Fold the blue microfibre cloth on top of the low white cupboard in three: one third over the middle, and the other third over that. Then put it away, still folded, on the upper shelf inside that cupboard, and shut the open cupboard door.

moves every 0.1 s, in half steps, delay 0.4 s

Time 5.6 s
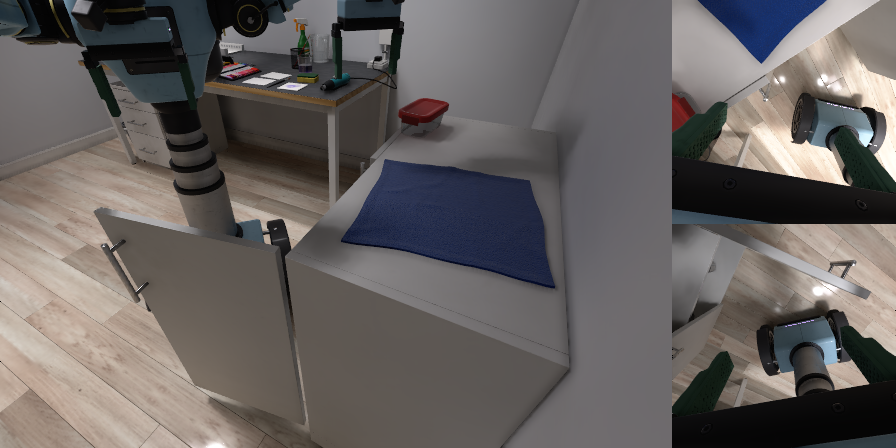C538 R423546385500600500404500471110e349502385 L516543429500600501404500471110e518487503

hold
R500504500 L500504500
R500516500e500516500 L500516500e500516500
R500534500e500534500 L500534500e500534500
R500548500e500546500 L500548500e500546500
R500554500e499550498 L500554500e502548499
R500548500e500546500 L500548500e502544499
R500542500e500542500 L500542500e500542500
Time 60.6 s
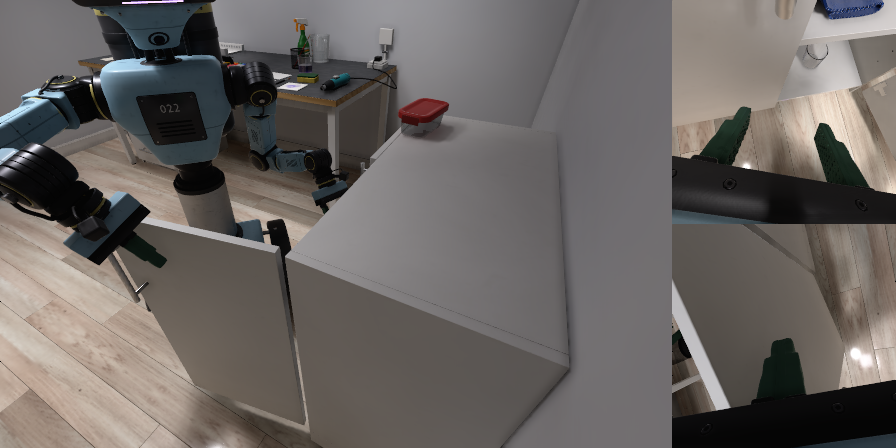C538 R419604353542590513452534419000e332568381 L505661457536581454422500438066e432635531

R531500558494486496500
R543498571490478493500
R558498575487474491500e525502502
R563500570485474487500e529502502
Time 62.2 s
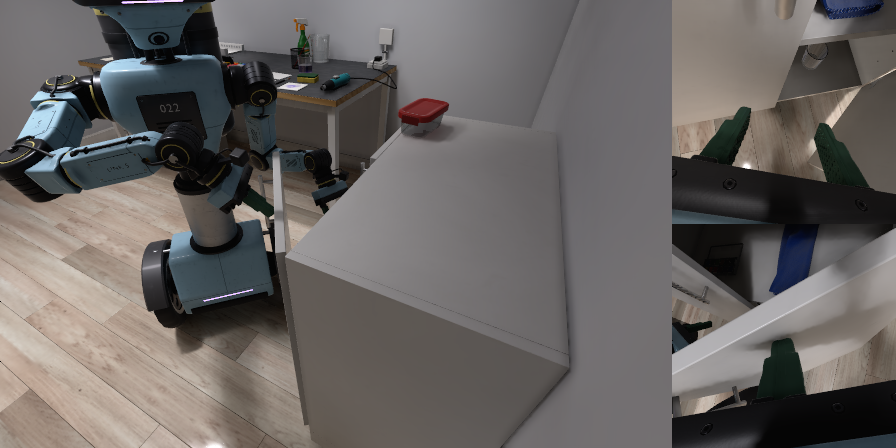C538 R467603390565575510496517401000e356574387 L505661457537581454422500438066e432635531

R542500490498508486500
R533500490500506489500
R524498489499506492500
R517498494498504495500
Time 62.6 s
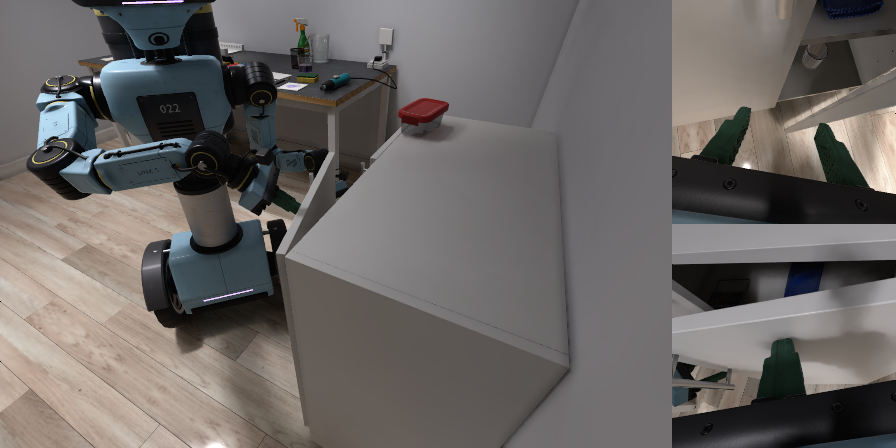C538 R483602389575566505495513401000e367576392 L505661457537581454422500438066e432635531

hold
hold
hold
R484500507500500500512
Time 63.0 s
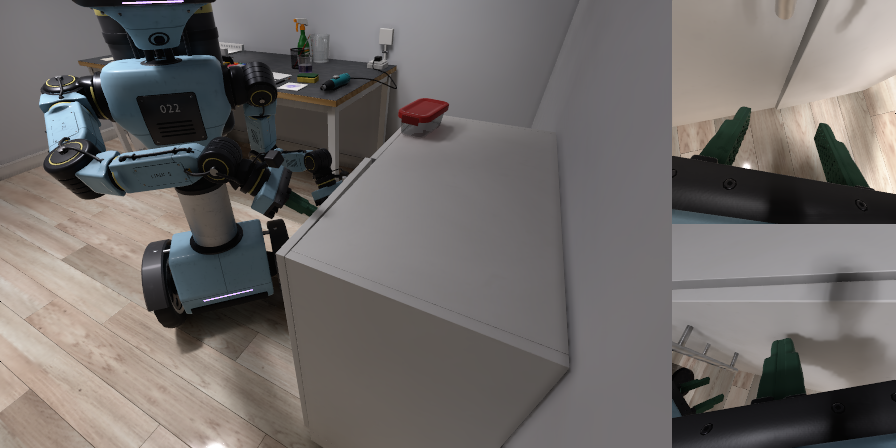C538 R489602387580560501492513401000e371578395 L505661457537581454422500438066e432635531

R464500518500500500533
R444500527e445504470
R434502534500500500540e435502468
R429500537500500500527e435506472
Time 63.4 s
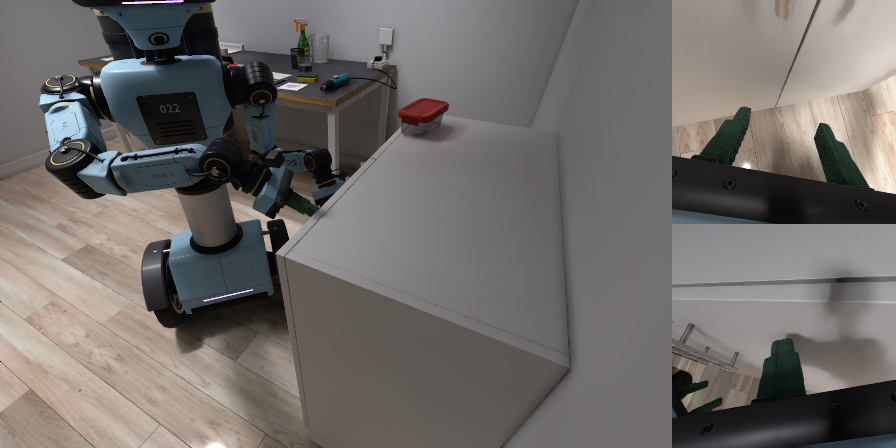C538 R490602387580559500492512401000e372578395 L505661457536581454422500438066e432635531

R430500539500500500524
R441500534
R456500524
R477500513
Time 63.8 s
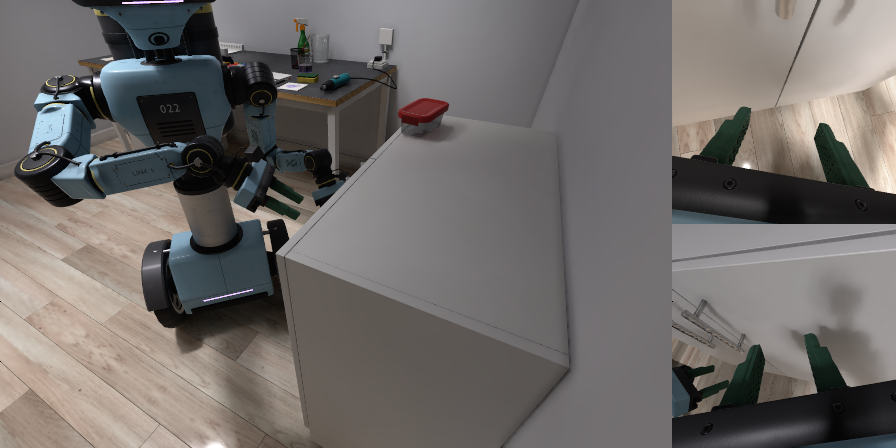C538 R477602393581559500491512401049e361579389 L505661457536581454422500438066e432635531

R493500503
hold
hold
hold
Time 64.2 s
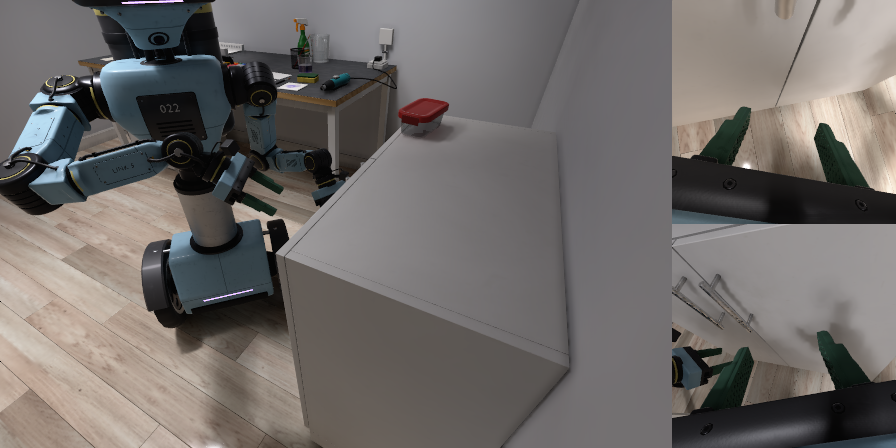C538 R466602399581559499491511401066e350581386 L505661457536581454422500438066e432635531

hold
hold
hold
hold
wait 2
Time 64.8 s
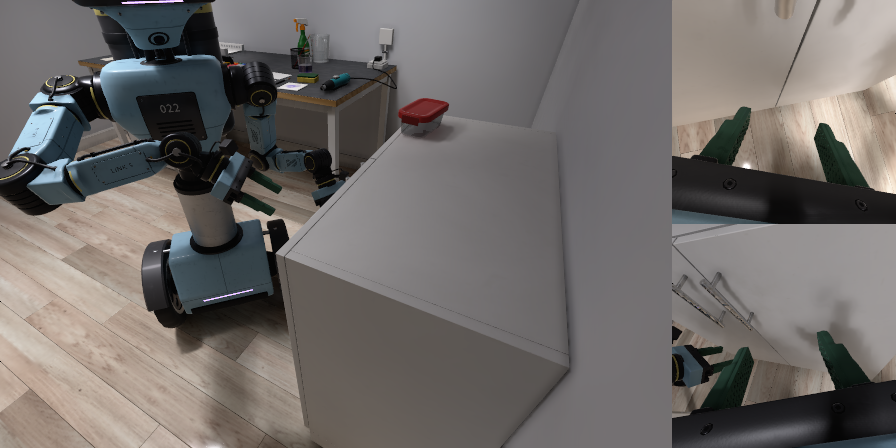C538 R466602399581559500491512401066e349581386 L505661457536581454422500438066e432635531

hold
hold
hold
hold
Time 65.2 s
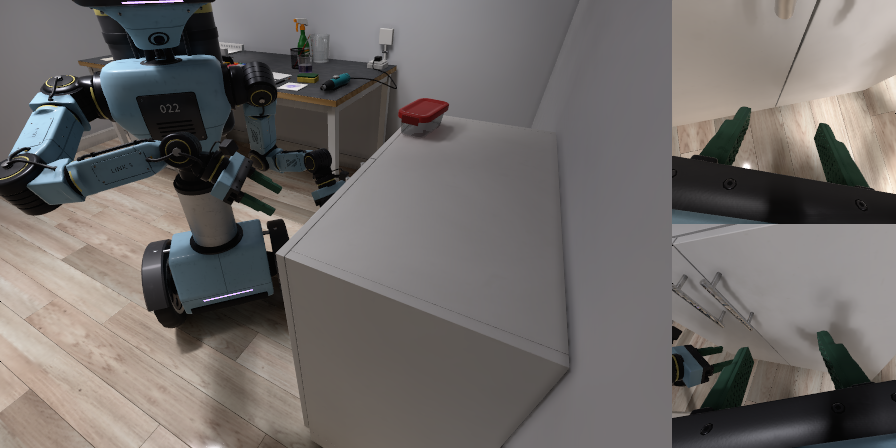C538 R466602399581559500491512401066e349581386 L505661457536581454422500438066e432635531

hold
hold
hold
hold
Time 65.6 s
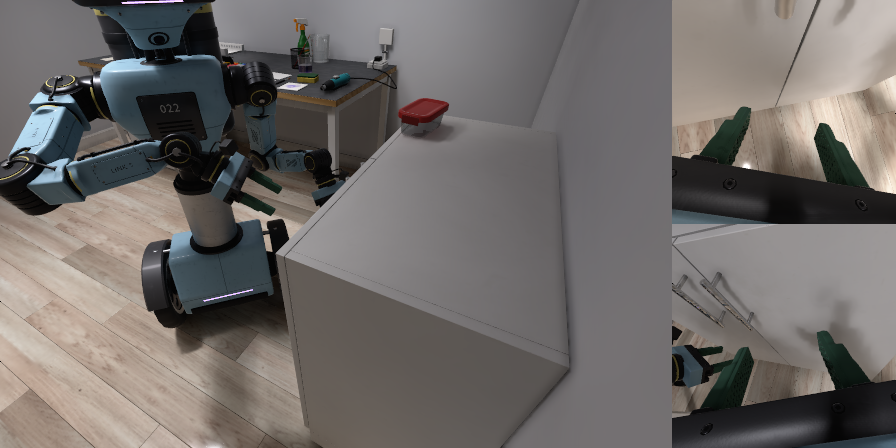C538 R466602400581559500491512401066e349581386 L505661457536581454422500438066e432635531

done
